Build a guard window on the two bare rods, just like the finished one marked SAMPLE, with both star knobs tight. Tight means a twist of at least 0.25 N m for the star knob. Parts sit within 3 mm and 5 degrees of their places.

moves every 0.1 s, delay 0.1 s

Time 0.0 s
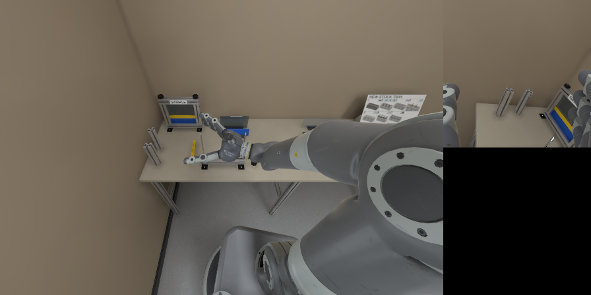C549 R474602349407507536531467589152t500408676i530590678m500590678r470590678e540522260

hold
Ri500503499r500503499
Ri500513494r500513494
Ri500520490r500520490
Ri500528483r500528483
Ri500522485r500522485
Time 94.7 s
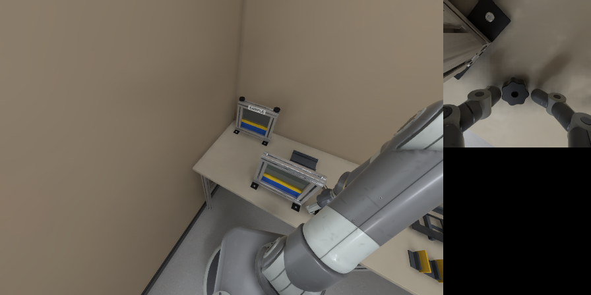C549 R620698313500600500598500518037t500468676i530624658m500528678r470622659e582540288

Rm500497500
Rt500511496i500499501m500479493r500500499
Rt500522492i500495504m500464485r500496503
R500496500t500526490i500492507m500462482r500493506
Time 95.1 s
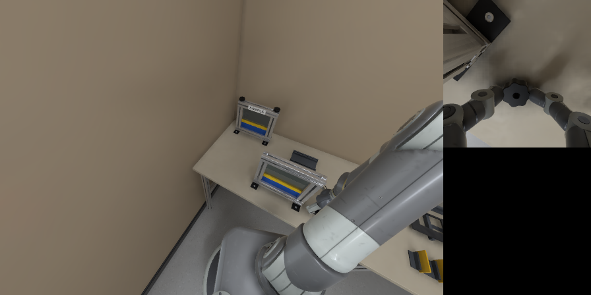C549 R620698313500600500598500518031t500470675i530621660m500525677r470618663e583540288

R500490500i500491507m500464483r500494505
R500480499t500524491i500492506m500466484r500495503
R499470499t500523492i500492506m500467486r500495503
R499470500t500522492i500493505m500468486r500497502
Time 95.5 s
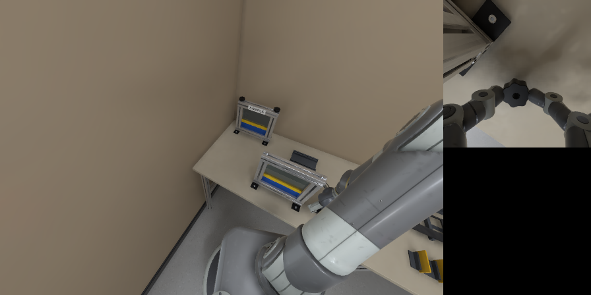C549 R620689313501600500598499518030t500471675i530611668m500525677r470607671e577535284

R500477500t500521493m500469487
R501487501i500499501r500503498
Rm500470487
hold
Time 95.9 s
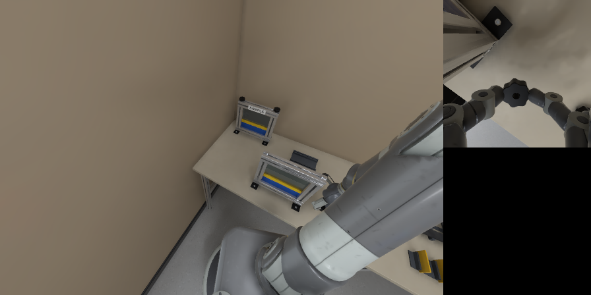C549 R620683313501600500598499518031t500471675i530608671m500525677r470605672e573533281

hold
R500499499
R501494499
R502486498
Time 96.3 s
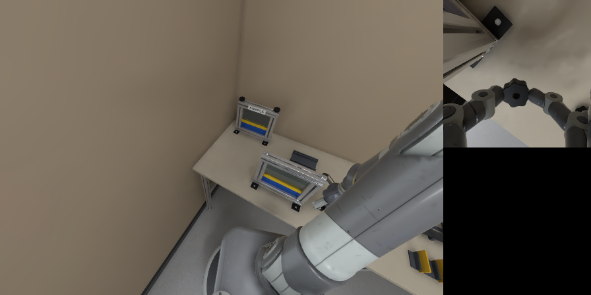C549 R620683313500600500598500518031t500471675i530607671m500525677r470605672e573533281

R504474496500499501500
R505463495
R505455495500499500500
R505451496499498500500
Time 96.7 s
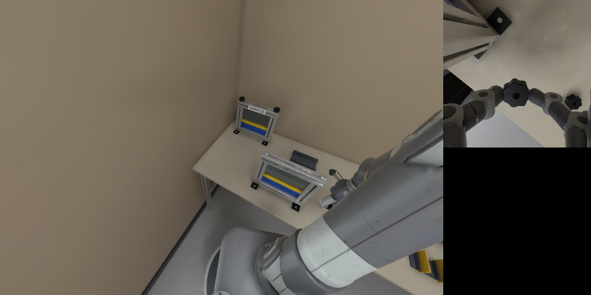C549 R622667311500600501598500519031t500471675i530607671m500525677r470605672e564527272

R502449498
R499449500499498500500
R495449503
R491451507500498501500
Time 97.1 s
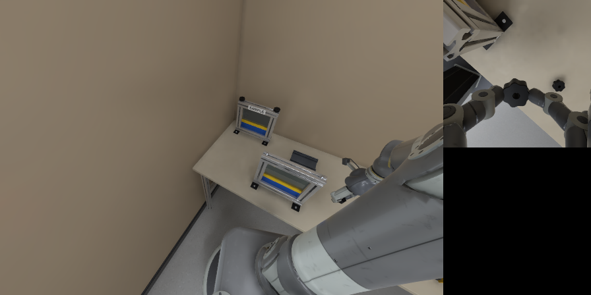C549 R621644311501600500598499522031t500471675i530607671m500525677r470605672e552523262

R485454513
R480458517499498501500
R474466521
R470475524499499501500
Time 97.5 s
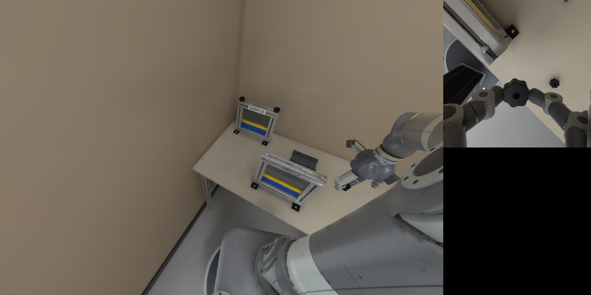C549 R613626317500600500597499524031t500471675i530607671m500525677r470605672e544522255

R471487523500499501500
R476497520500499501500
R484505513
R493508507
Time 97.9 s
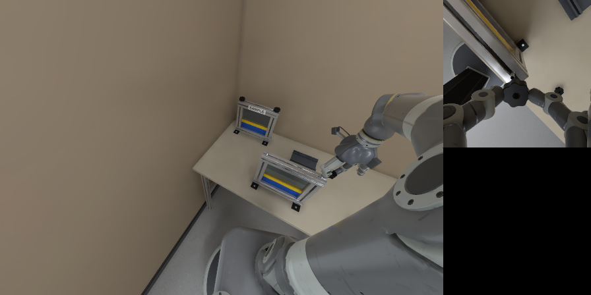C549 R603623325500600500597500525031t500471675i530607671m500525677r470605672e542522254

R498506502
R499502500
hold
hold
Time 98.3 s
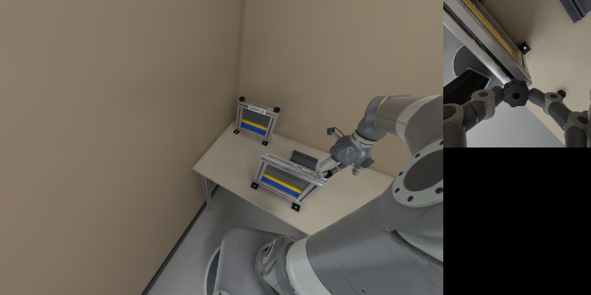C549 R602625326500600500597501526031t500471675i530607671m500525677r470605672e543522255

R500503500
R500506500
R500507500
R500507500
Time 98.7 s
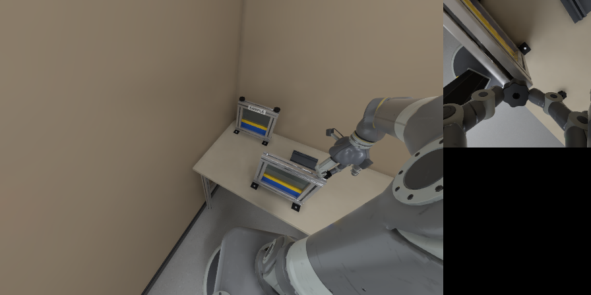C549 R602627326499600500597501525031t500471675i530607671m500525677r470605672e543522256

R500507500
R500506500
R500503500
hold
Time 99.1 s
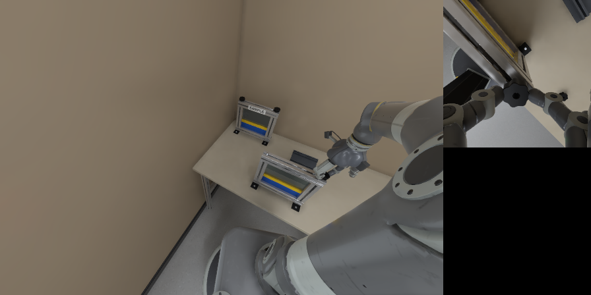C549 R602630326499600500597501526031t500470675i530607671m500525677r470605672e544522257

hold
R500500500500520499500
R500500499500540499500t500518494i500501499m500475490r500503498
R500500499500547500500t500507498m500489497r500501499
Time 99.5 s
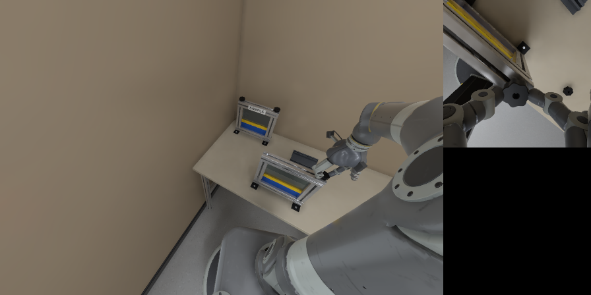C549 R602630326500600500600500505031t500471675i530607671m500525677r470605672e543522256

R500500500500547501500t500499500i500501500m500501500r500501500
R502501501500531500500t500498500m500502500r500501500
R504503504500506500500t500497500m500503500
R512503507500491500500t500497500m500504500
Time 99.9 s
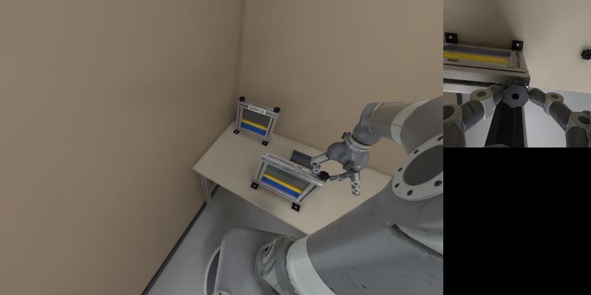C549 R602630327500600500588500453035t500468676i530606672m500526678r470605672e544522257

R522501509500487500500t500490500i500508495m500511500r500508495
R530500506500487500500t500481499i500513491m500519500r500508495
R535501501500487500500t500474498i500512491m500524500r500514490
R533501498501487499500t500477498i500509493r500508494
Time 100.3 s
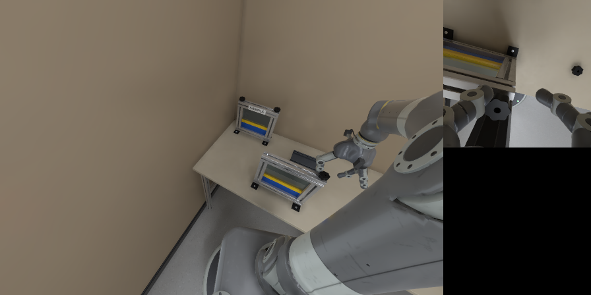C549 R613631329499600499596501472075t500445676i530617664m500544678r470612668e551523264

R527500495501486499500t500484498i500507494r500507495
R519500490500486499500t500494499i500505495m500504500r500507494
R514500484499486499500t500502500i500503497r500507494
R506500476499484500500t500508501i500504497r500505496
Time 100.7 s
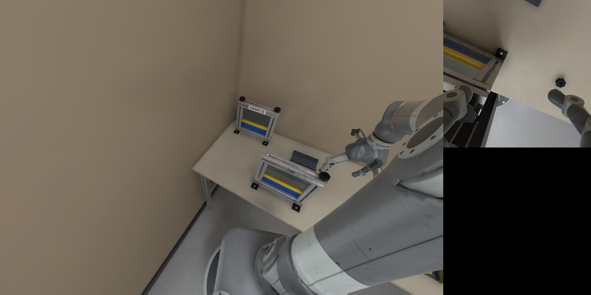C549 R621631329501600500599499486102t500428673i530621660m500554678r470619662e554524264

R496501471499482501500t500507501r500505496
R484502474500480501500t500501501i500503497r500503497
R477501492500481500500t500496501
R476501505499483500500t500496501r500502498
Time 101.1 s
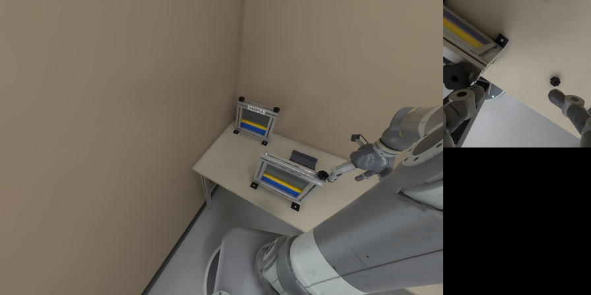C549 R619631322500600500600500510088t500443675i530624657m500554678r470622659e550523262

R476501510500485500500r500504496
R477500516500487500500t500495501r500504496
R479500523500487500500
R487501526500487500500
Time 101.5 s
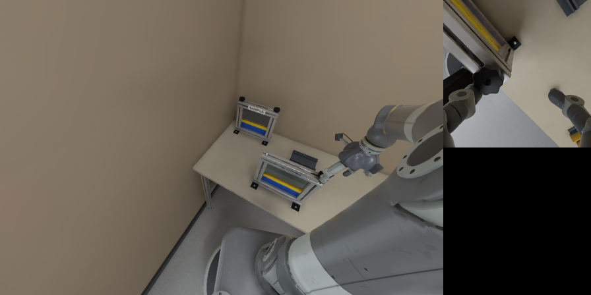C549 R611631326500600500596500529092t500439676i530624657m500554678r470622659e548523260

R494501525500488500500t500501500r500503497
R500500524500488500500t500503500
R505500523500488500500t500504500r500503497
R511500519500487500500t500505500
